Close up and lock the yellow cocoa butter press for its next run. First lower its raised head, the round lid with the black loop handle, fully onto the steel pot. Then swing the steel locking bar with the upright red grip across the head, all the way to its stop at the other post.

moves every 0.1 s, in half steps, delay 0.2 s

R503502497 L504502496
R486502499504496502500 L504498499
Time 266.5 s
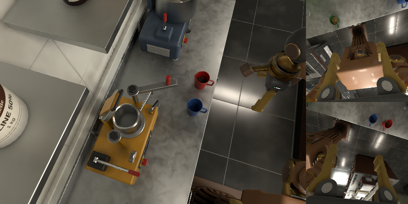C569 R574642314502600499531501595100e609613249 L545654224500600499531501595100e563616151

R455510501508488506500
R418520502515478508500
R385528501521468511488
R367530502525464513500
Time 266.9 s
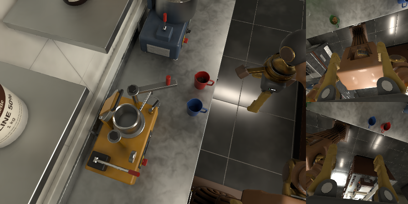C569 R569643314500600502527498596100e608613248 L545654224500600500531501595100e563616150

R360532503525460515485e413530523
R358532502526458517500
R358536502529456517481
R358536502530454518500
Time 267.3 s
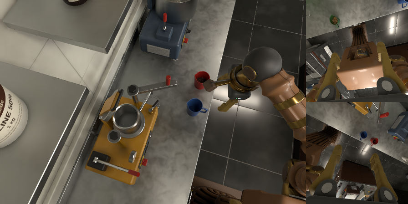C569 R545649315492599515506486599075e601615248 L545654224500600500531501595100e563616150

R358536502532450520483
R358534502534448520500
R358534504537444523500e423542534
R361534505538442525500
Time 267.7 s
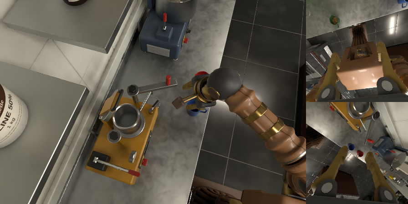C569 R520655316477593527481468593048e593619248 L545654224500600500531500595100e563616150

R365536506538440525500
R376534507538438525500
R389534509541438525500
R405534511540438526500
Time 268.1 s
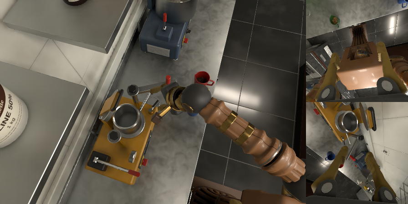C569 R495662317455582535457446572048e586622250 L545654224500600500531500595100e563617150

R417534513540440526500
R436528512536444522500
R453524510532452520500
R473514509522468515500
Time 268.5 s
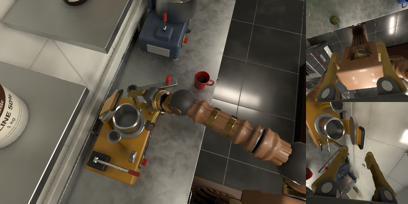C569 R477668319432566531445426538048e585623259 L545654224500600500531500595100e563617150

R490506504511482509500
hold
R504498496501498501500
hold
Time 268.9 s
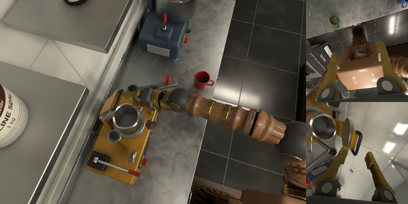C569 R471671321422558525445418519048e587624271 L545654224500600500531500595100e563617150

R506498500500500500503
R496506504500500500503
R477518510500500500503
R460530515500500500495
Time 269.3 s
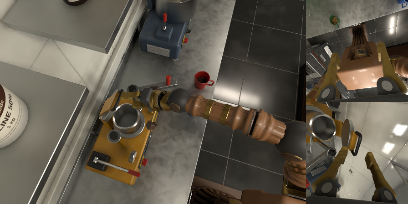C569 R471671320422558525445418518051e587624272 L545654224500600500531500595100e563617150

R450536519
R452534516
R465528512
R481516506
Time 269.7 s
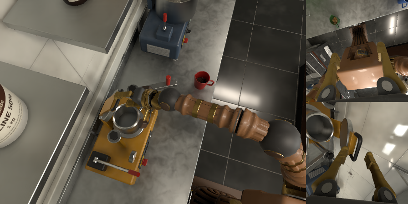C569 R463676323423558525445419518046e580629274 L545654224500600500531500595100e563617150

R496508501
hold
R507500499500500503460
R507498499499500501460
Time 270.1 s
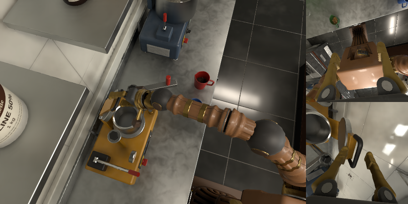C569 R459679324422558525445419518046e575635276 L545654224500600500531500595100e563617150

R508498500500500500460
R508498500500502500473
hold
hold
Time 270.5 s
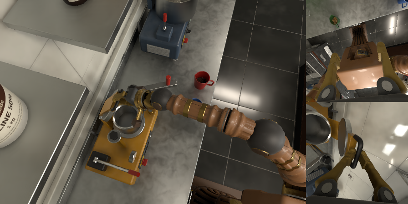C569 R458680324422558524445419518006e575635277 L545654224500600500531501595100e563617150

hold
R520500498501500504500
R537512493502500509500
R559532487504500513500
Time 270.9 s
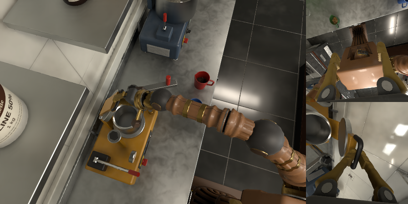C569 R458680324422558525445419518004e574635276 L545654224500600500531501595100e563617150

R576554480506500516500
R585570477506500519500
R585580477506500519500e528524591
R576586480506498519500
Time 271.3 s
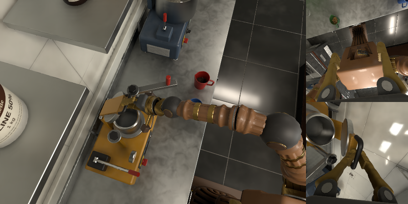C569 R467686322418550527453413516004e582630279 L545654224500600500531500595100e563617150

R566592483506498519500
R557598486505498520500
R549604488506498522500
R540604491506498522500
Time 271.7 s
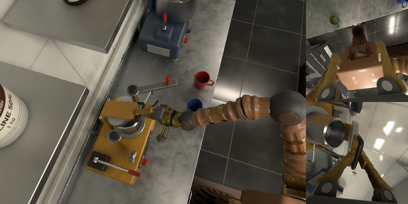C569 R478701318412538529463408512003e593632296 L544654224500600500531500595100e563616150

R531602493506498519500e448612558
R520586495503498516500
R514568498502498511500
R510544499
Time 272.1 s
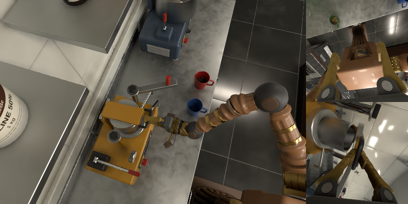C569 R484718316408526530475403508003e590646310 L545654224500600500531500595100e563616150

R510528499500498503500
R507516499
R507512499500500500500
R509510498500500500500
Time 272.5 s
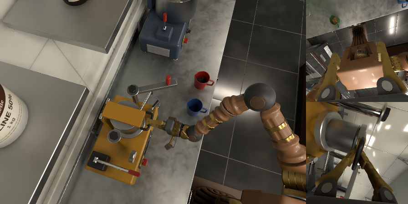C569 R485726316407521530480402507002e587655314 L545654224500600500531500595100e563616150

R509510498
R509512498500500500500
R509512498
R509510498
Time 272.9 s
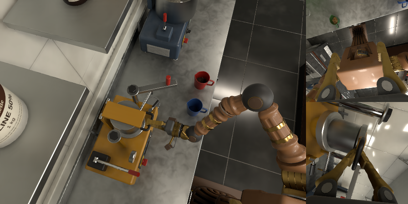C569 R485728316407520530481402506002e586656314 L545654224500600500531501595100e563616150

hold
hold
R509504498499500499530
R510504496
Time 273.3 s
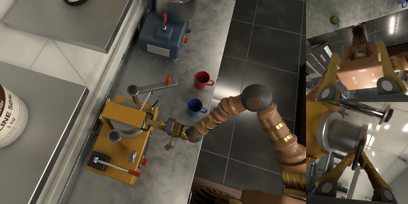C569 R485728316407520530481402506002e585657314 L545654224500600500531501595100e563616150

hold
R513496496
R536484489493502501500e501504504
R566470483484508503520
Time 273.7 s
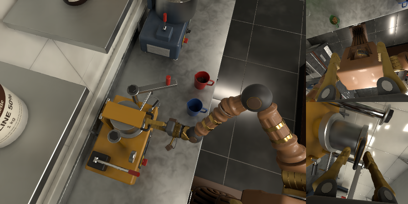C569 R485729315407520530481402507036e586657314 L545654224500600500531501595100e563616150

R584452489464518508500
R589440500447526513500e567488529
R583432520437532517500
R575430538433534518500
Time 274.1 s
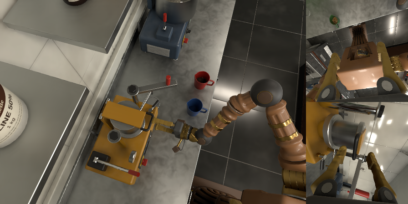C569 R496724313408522533484403521056e593654317 L545654224500600500531500595100e563616150

R565432557430536518500e589508530
R560436570430536518500
R555440582430536518500
R554446589430536518500
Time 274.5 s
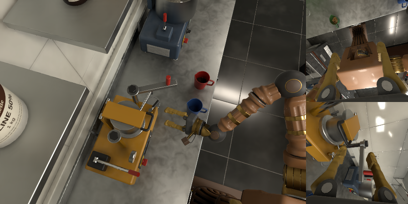C569 R508712320413528541502419559056e613653324 L545654224500600500531500595100e562616150

R549454596430536518500e552520510
R545464600431536516500
R537474604431538516500e515518508
R530482605434538517500e497526511
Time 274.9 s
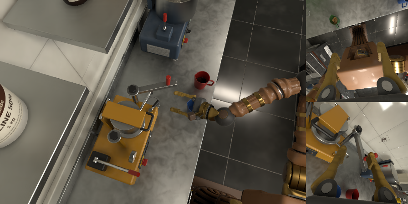C569 R515704335419538545525453585056e633658327 L545654224500600500531500595100e563616150

R521494594441534516500e476508506
R515500579453526513500e461476495
R512500552470516508500
hold
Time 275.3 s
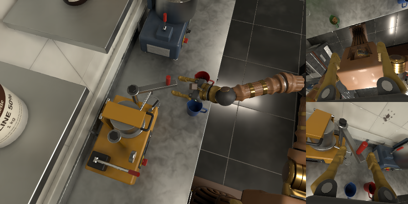C569 R518702352424548544545491589056e640666330 L545654224500600500531500595100e563616150

hold
hold
hold
R514498504501502499500
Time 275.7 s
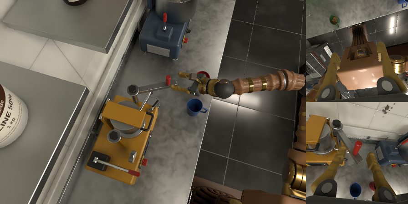C569 R518703356424550542549501587056e640664329 L545654224500600500531500595100e563616150

hold
R504502507
R485512516
R468524524
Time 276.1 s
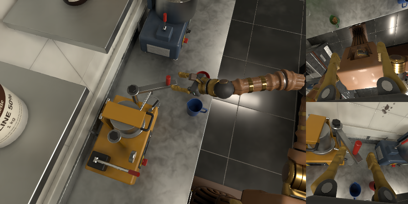C569 R518703356425550543550500587056e640664329 L545654224500600500531501595100e563616150

R456532526
R458532525
R466526520
R481516512
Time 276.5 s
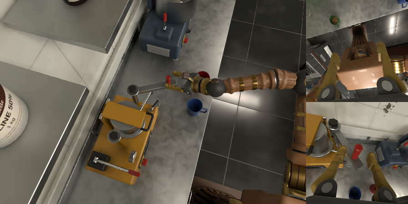C569 R511707360425550543550500587056e632661329 L545654224500600500531501595100e563616150

R495506507
hold
hold
R510498502500500500470
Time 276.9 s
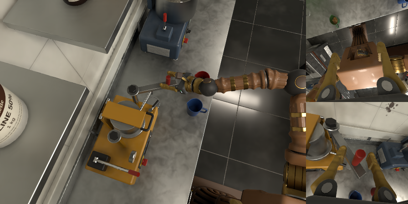C569 R506711362425550543550500587056e625661329 L545654224500600500531501595100e563616150

R510498502
hold
hold
hold
hold
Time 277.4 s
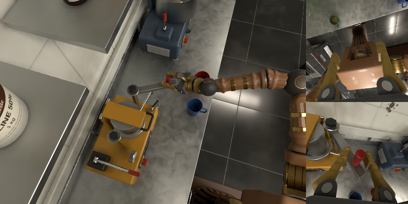C569 R506711362425550543549500587026e625661329 L545654224500600500531501595100e563616150

R512496489
R516496470
R520496442e472500499
R518496413
R509496394
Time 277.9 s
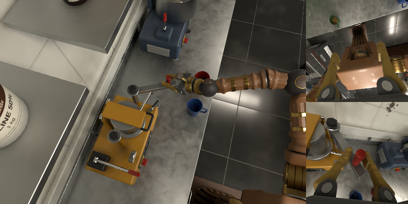C569 R507711360425550543550500587026e626661329 L545654224500600499531501595100e563616150

R496498385
R479498381
R465496384e390460468
R449496390
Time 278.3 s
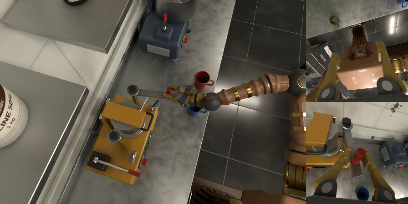C569 R507711344425550543550500587026e626661329 L545654224500600499531501595100e563616150

R436498399
R424500410500502500480
R413500422500506500500
R404500436499510501500
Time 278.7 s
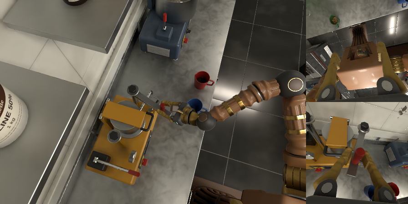C569 R499710326425550544550500586026e611654324 L545654224500600499531501595100e563616150

R396500448499512501500
R391502464500514500500e358528415
R391502478500514500500
R393502492500514500500
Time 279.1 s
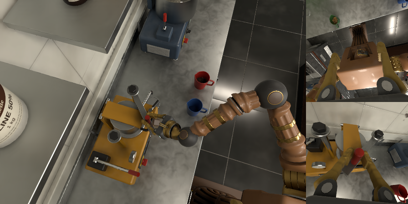C569 R482710314428550548556500583020e590650312 L545654224500600500531501595100e563616150

R401502504500512500500
R418502507501512501500
R442500507501510501500
R462500505501506501500
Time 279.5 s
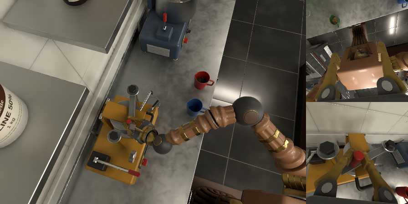C569 R462711312433551554563500578015e572654300 L545654224500600500531501595100e563616150

R479500503
R487500501
R492500500
R492500500500498500500
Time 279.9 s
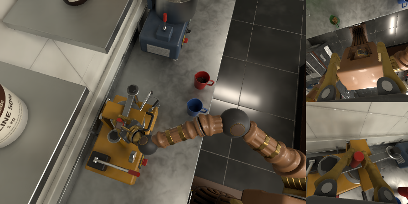C569 R453711314437550559568500574013e564659293 L545654224500600499531501595100e563616150

R492500500
hold
hold
hold
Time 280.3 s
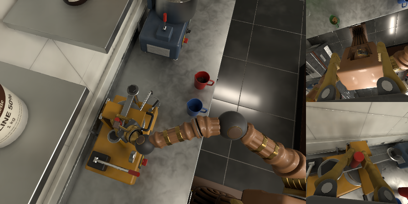C569 R451711315437550559568500573013e563661291 L545654224500600499531501595100e563616150

hold
R499500496501496501527
R500498494
R503498494
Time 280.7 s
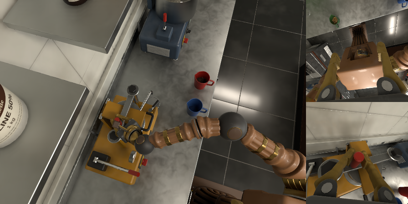C569 R451711315437550559569500573013e562661291 L546654224500600500531501595100e563616150

R509494489
R525478477
R548454467
R570430455
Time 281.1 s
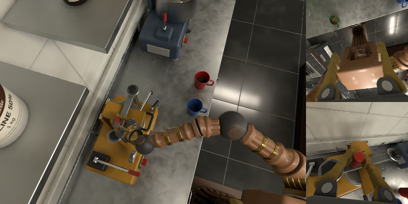C569 R451711314436550559568500574021e563660291 L545654225500600499531501595100e563616150

R579420444500500500540
R578416437
R572418437
R565428447e513476488
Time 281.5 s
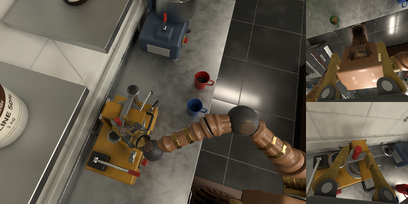C569 R460701307435549558567500574050e570650293 L545654224500600500531501595100e563616150

R556442460
R538464479
R520482492
hold
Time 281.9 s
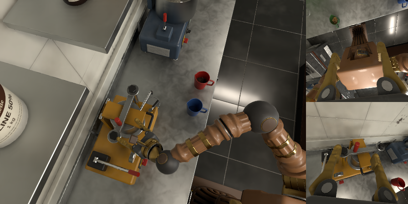C569 R470689297435550558567500574080e578640293 L545654224500600500531500595100e563616150

hold
hold
hold
hold
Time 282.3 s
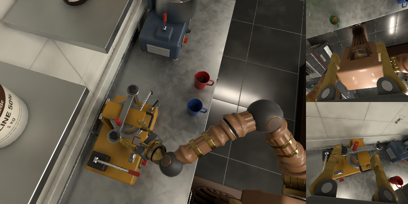C569 R472687296436550558567500574080e580639292 L545654224500600500531500595100e563616150

R506498497
R509496498
hold
hold
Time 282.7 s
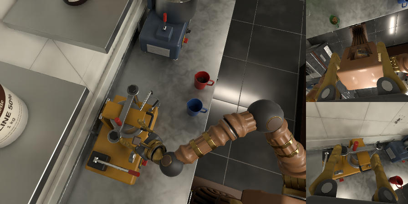C569 R472687296436550558567500574080e580639292 L545654224500600500531501595100e563616150

hold
hold
hold
hold
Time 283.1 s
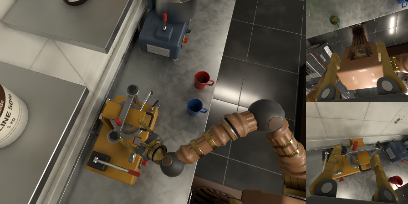C569 R473686296436550558567500574080e580639293 L545654224500600500531501595100e563616150

hold
hold
hold
hold
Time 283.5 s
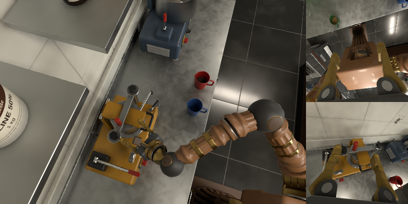C569 R473686296436550558567500574080e580639293 L545654224500600500531501595100e563616150

hold
hold
